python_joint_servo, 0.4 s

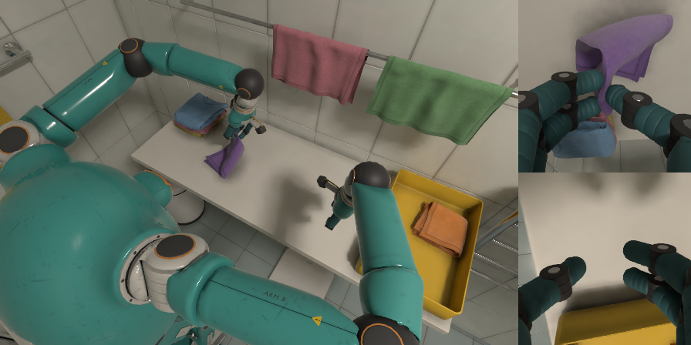R joints 78 106 -68 116 -71 66 -155, 409 -383 988, 17 19 -97, 98 2 18, 28, tips 0 -23 146, 12 22 147, -12 22 147. L joints 117 24 -84 77 -81 101 -112, 467 -13 1018, 6 31 -95, -99 15 -1, 1, tips 0 9 144, 12 -9 145, -12 -9 145. Torso joints 465. Base. Camera -9 -459 1667, 48 37 -79, 58 -81 -2
right.servo_j([1.361, 1.857, -1.185, 2.022, -1.239, 1.151, -2.709])
right.gripper.move(0.028)
right.move_thumb(0.000, -0.023, 0.146)
right.move_index(0.012, 0.022, 0.147)
right.move_middle(-0.012, 0.022, 0.147)
left.servo_j([2.041, 0.415, -1.464, 1.350, -1.412, 1.763, -1.962])
left.gripper.move(0.001)
left.move_thumb(0.000, 0.009, 0.144)
left.move_index(0.012, -0.009, 0.145)
left.move_middle(-0.012, -0.009, 0.145)
torso.move(0.465)
base.move(0.000, 0.000, 0.000)

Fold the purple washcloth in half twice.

right.move_middle(-0.012, 0.022, 0.146)
left.servo_j([2.034, 0.457, -1.452, 1.394, -1.393, 1.728, -1.691])
left.gripper.move(0.000)
left.move_thumb(0.000, 0.001, 0.140)
left.move_index(0.012, -0.003, 0.143)
left.move_middle(-0.012, -0.002, 0.142)
